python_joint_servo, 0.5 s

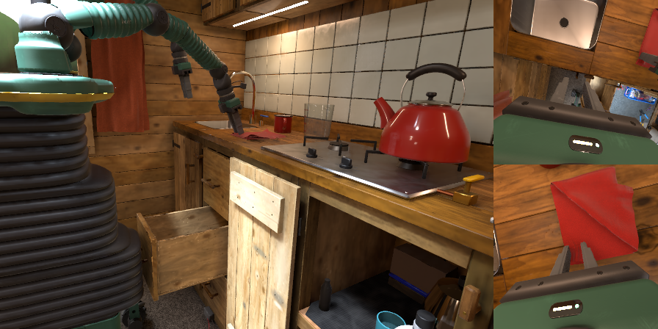R joints -28 69 -4 52 -7 38 26, 689 67 939, 38 3 -93, 9 -100 0, 26. L joints 9 25 -4 105 3 38 -9, 531 299 1075, 21 4 -98, 9 -100 -2, 34. Torso joints 736. Base. Camera 164 -1095 1117, 43 87 -25, 90 -43 4
right.servo_j([-0.480, 1.211, -0.072, 0.908, -0.122, 0.664, 0.461])
right.gripper.move(0.026)
left.servo_j([0.160, 0.435, -0.063, 1.833, 0.045, 0.659, -0.160])
left.gripper.move(0.034)
torso.move(0.736)
base.move(0.000, 0.000, 0.000)

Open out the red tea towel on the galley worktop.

right.servo_j([-0.476, 1.228, -0.069, 0.873, -0.121, 0.684, 0.456])
right.gripper.move(0.010)
left.servo_j([0.159, 0.437, -0.063, 1.830, 0.045, 0.660, -0.159])
